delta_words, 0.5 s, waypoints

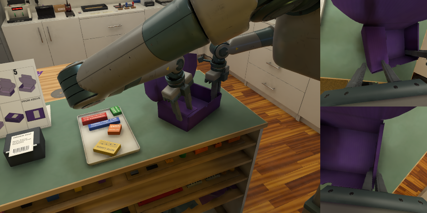R 241 637 1007, 1 100 0, 68 -1 73, 9. L 80 579 834, 21 95 22, 65 -30 70, 58. Base. Camera 662, -2 55 84, 100 3 0

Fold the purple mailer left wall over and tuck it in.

R left 1 down 4 near 1 tipaway 0 close 9 L left 2 down 27 near 2 tipnear 7 tipleft 7 close 19 B500500500
